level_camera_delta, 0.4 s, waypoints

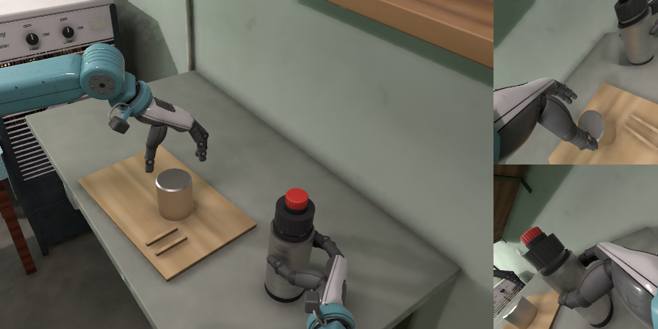R 95 568 508, -64 17 75, 76 -1 65, 64, tips 15 9 124, 21 88 126, 4 88 125. L -116 527 689, 0 100 -1, -90 0 -43, 88, tips 15 5 125, 21 -98 125, 4 -97 125. Camera 673, 2 61 79, 100 -4 0

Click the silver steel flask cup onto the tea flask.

R500500500500500500485t503537492i499476497m501486498 L492523506500500500499t500500500i500500500m500500500
